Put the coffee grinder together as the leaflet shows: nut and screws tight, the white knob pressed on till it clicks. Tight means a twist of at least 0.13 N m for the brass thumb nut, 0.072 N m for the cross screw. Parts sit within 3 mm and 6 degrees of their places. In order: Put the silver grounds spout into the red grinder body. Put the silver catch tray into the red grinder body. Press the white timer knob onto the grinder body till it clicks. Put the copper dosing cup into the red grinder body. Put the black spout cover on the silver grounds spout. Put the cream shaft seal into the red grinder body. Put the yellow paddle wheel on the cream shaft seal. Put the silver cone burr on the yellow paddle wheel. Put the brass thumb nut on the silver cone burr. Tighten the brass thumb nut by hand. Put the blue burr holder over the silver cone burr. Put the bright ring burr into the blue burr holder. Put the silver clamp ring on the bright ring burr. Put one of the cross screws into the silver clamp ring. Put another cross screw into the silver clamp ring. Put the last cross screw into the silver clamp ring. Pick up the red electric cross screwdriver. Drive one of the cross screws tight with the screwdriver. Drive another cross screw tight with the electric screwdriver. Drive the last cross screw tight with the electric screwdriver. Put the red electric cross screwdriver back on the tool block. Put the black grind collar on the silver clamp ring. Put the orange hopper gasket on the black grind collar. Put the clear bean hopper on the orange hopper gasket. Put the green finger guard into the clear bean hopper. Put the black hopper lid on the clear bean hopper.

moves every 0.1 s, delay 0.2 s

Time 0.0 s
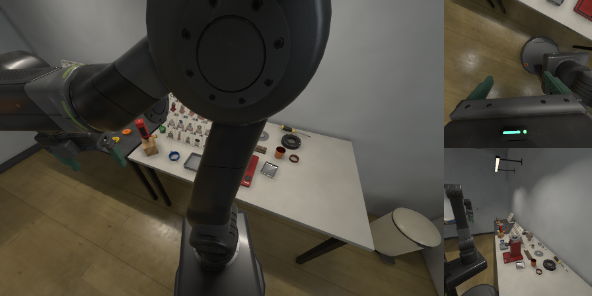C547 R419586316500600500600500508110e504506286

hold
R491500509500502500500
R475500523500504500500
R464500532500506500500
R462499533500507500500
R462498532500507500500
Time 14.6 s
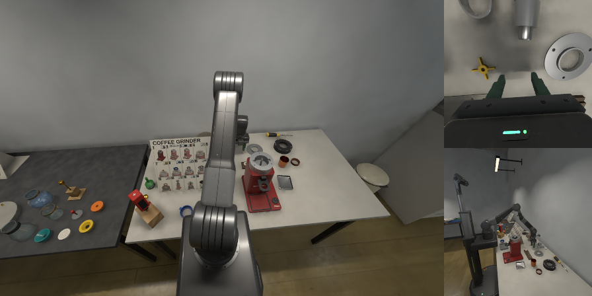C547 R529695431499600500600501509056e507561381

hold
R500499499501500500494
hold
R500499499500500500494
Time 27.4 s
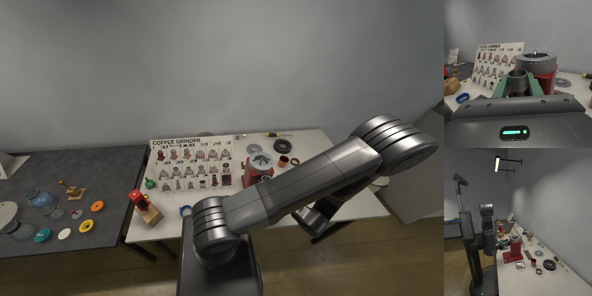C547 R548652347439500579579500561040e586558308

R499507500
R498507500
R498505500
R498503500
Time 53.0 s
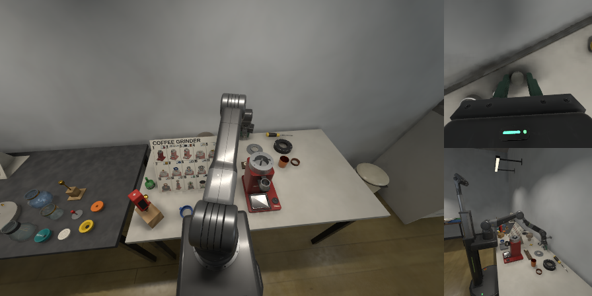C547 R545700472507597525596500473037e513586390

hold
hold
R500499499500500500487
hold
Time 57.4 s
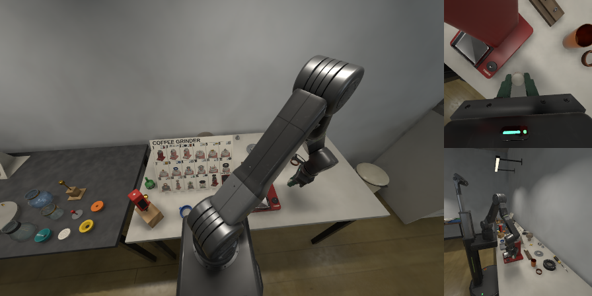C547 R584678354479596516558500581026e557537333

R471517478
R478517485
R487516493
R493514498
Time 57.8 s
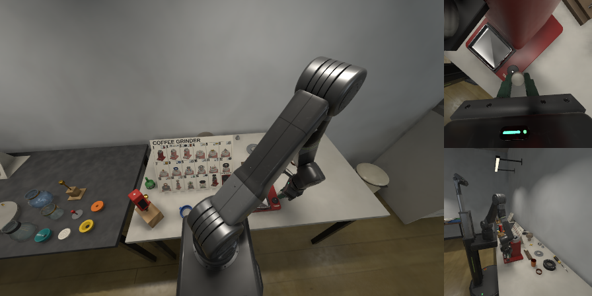C547 R572686344479597515558500581026e559539334

R497508500
hold
hold
hold
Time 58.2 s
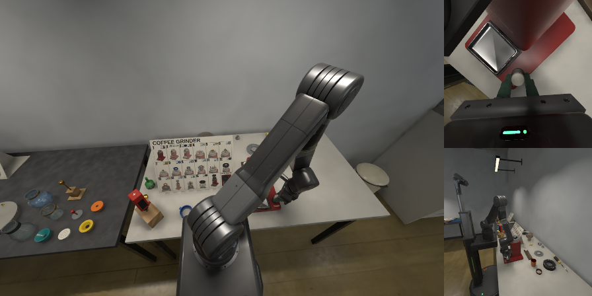C547 R570690344479597515558500581026e561542336

hold
hold
R499500500
hold
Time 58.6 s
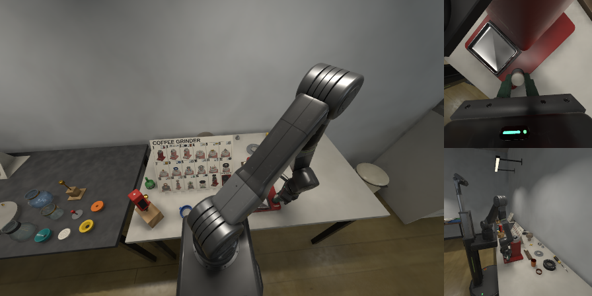C547 R571690344479597515558500581026e561542336

hold
R499499500
hold
R499500500
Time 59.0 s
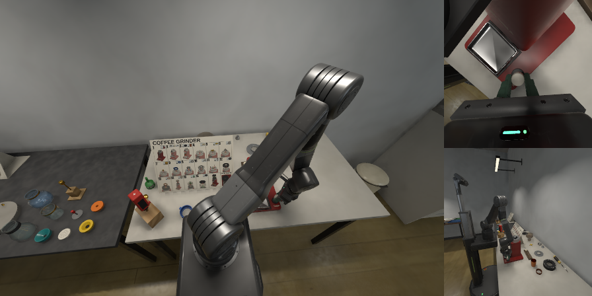C547 R570690344479597515558500581026e561542336

R499501500
R498502500
R498502500
R498503499
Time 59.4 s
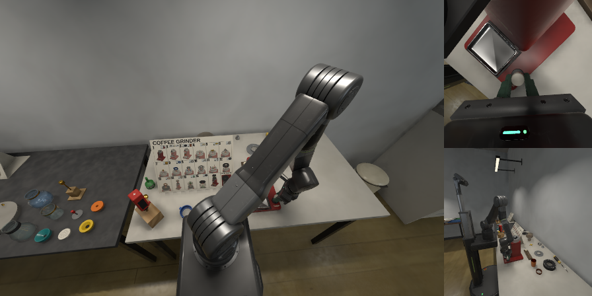C547 R570690344479597515558500581026e561543336

R499503499
R499503500
R499502500
R499502499
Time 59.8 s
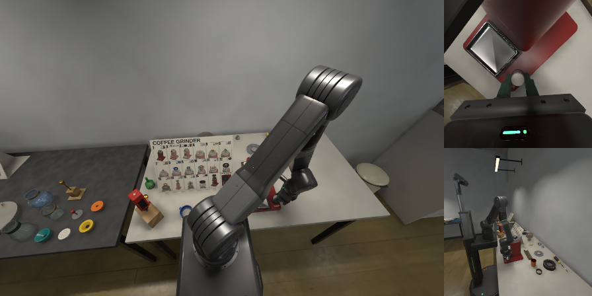C547 R570692344479596515558500581026e562544337

R499502500
hold
hold
R499501500
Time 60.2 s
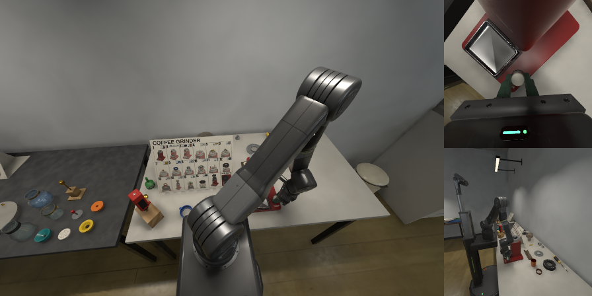C547 R570693344479597515558500581026e562544337

R499503500
R499503500
R499503500
R499503500
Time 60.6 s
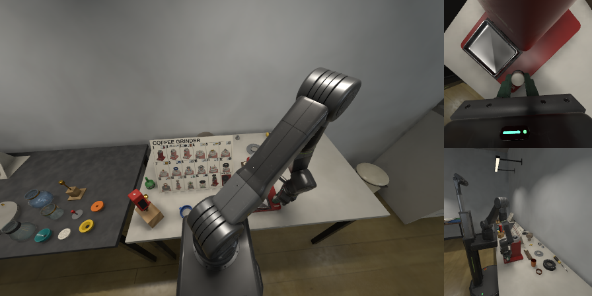C547 R570694344479597515558500581026e563545338

R500503499
R499504500
R499505500
hold
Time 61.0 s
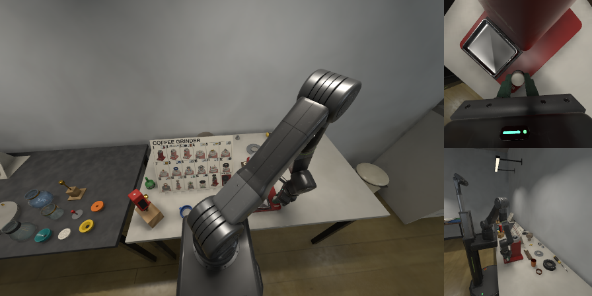C547 R570694344479596515558500581026e563546338

hold
R499507500
R499508500
R499509500
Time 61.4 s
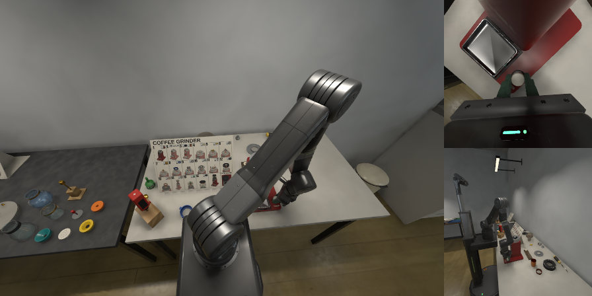C547 R570694344478596516558500581027e564546338

R499510500
hold
hold
R499506500
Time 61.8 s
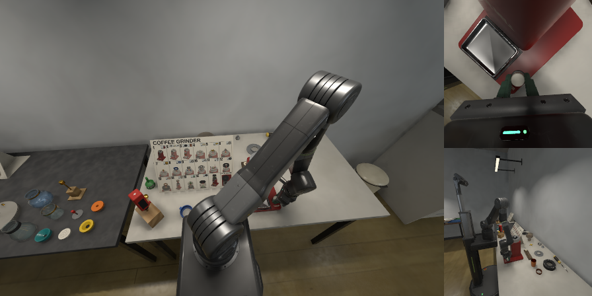C547 R570695344478596516558500581027e564547338

R499504500
R499502500
R498500500
R498498500
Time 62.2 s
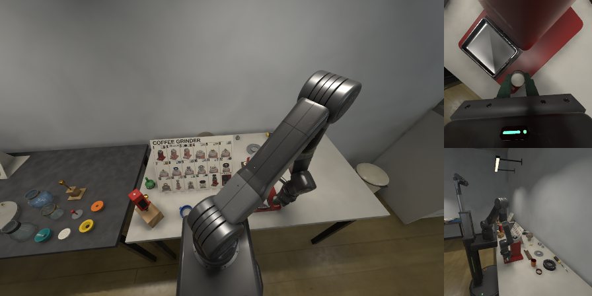C547 R570695344478596515558500581026e564547338

R499497500
hold
hold
hold
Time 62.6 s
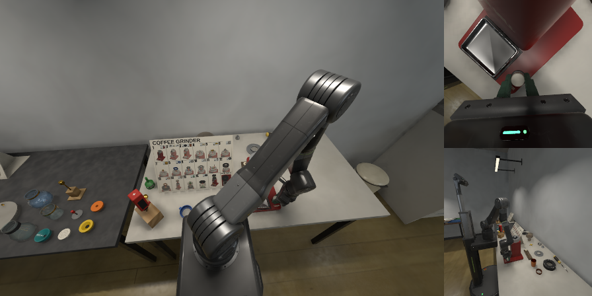C547 R570694344479597515558500581026e563546338

hold
R499497500500500500490
R499494500
R499493500
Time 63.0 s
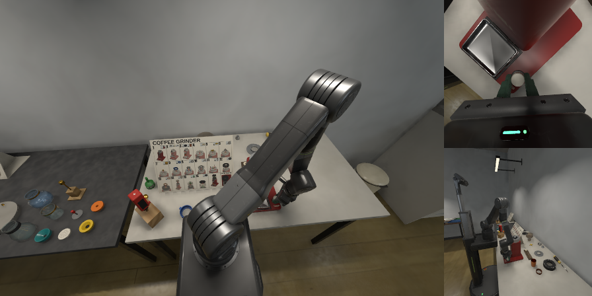C547 R570694344479597515558500581026e563546338

R499493500
hold
hold
R499501500
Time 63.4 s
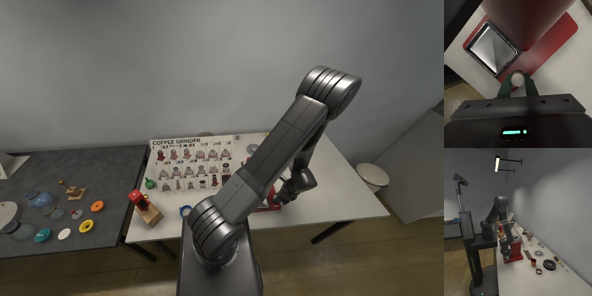C547 R570691344479597515558500581026e561544337

R499503500
R499504500
R500504500
hold
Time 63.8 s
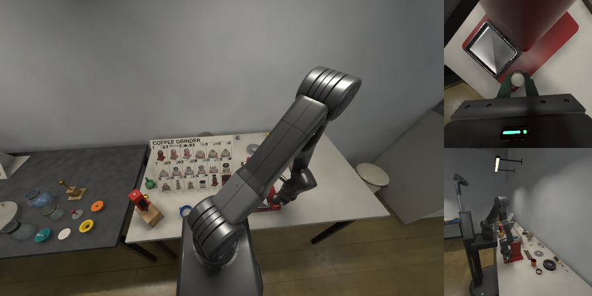C547 R570693344479597515558500581026e562544337

R499502500
hold
hold
R499501500
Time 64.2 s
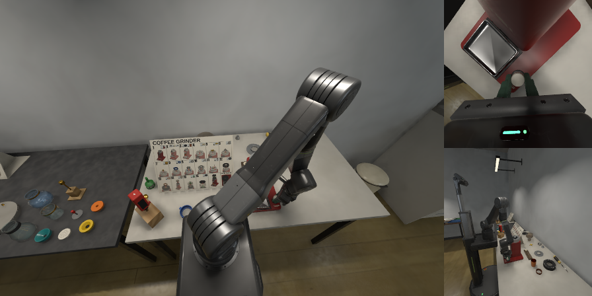C547 R570693344479597515558500581026e562545338

R499502500
hold
hold
hold
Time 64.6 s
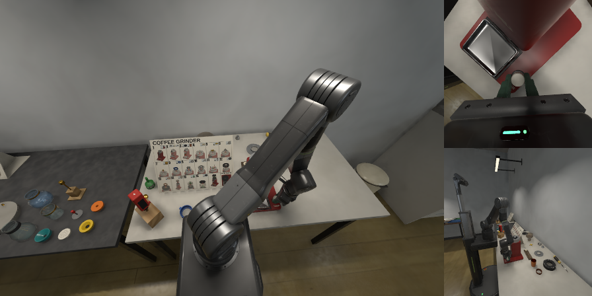C547 R570694344479597515558500581026e563546338

R499501500
R499502500
hold
hold
